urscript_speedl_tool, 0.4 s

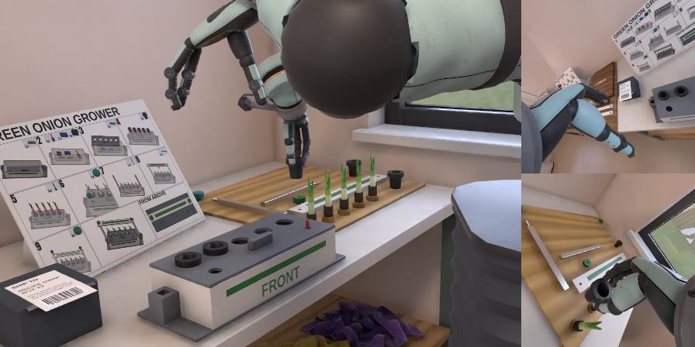R 61 274 1196, 0 100 0, 41 0 91, 32, tips 13 17 104, 20 62 105, 5 61 105. L -52 87 709, 0 100 0, 99 0 -16, 81, tips 13 10 103, 18 -89 104, 3 -90 105. Base. Camera 421, -1 25 97, 100 5 0

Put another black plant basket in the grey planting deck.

speedl(in_tool([-0.012, -0.235, -0.048, -0.02, 0.02, -0.18]), a=5) # right
rq_move(200) # right
set_thumb([0.000, 0.000, 0.000]) # right
set_index([0.000, 0.000, 0.000]) # right
set_middle([0.000, 0.000, 0.000]) # right
speedl(in_tool([-0.001, 0.000, 0.000, 0.00, 0.00, 0.00]), a=5) # left
rq_move(0) # left
set_thumb([0.000, 0.000, 0.000]) # left
set_index([0.000, 0.000, 0.000]) # left
set_middle([0.000, 0.000, 0.000]) # left
set_base([0.000, 0.000, 0.000])
